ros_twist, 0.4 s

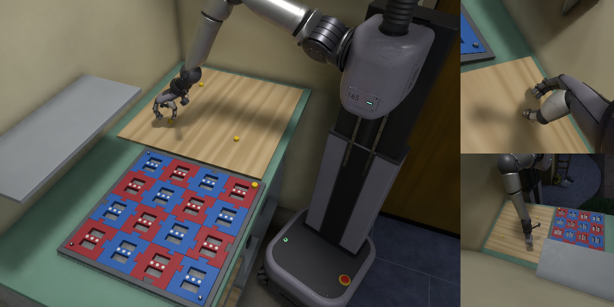R 305 -569 881, 0 0 -100, 51 -86 0, 32, tips 13 17 104, 20 62 105, 5 61 105, -8 34 55. Base. Camera 926 250 1655, -55 -47 -69, -65 76 0

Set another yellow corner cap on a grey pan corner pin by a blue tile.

twist: {linear: {x: -0.113, y: -0.084, z: 0.003}, angular: {x: -0.01, y: 0.00, z: 0.07}}
gripper: {position: 0.032}
thumb: {thumb_x: 0.000, thumb_y: 0.000, thumb_z: 0.000}
index: {index_x: 0.000, index_y: 0.000, index_z: 0.000}
middle: {middle_x: 0.000, middle_y: 0.000, middle_z: 0.000}
ring: {ring_x: 0.000, ring_y: 0.000, ring_z: 0.000}
cmd_vel: {linear: {x: 0.000, y: 0.000}, angular: {z: 0.000}}
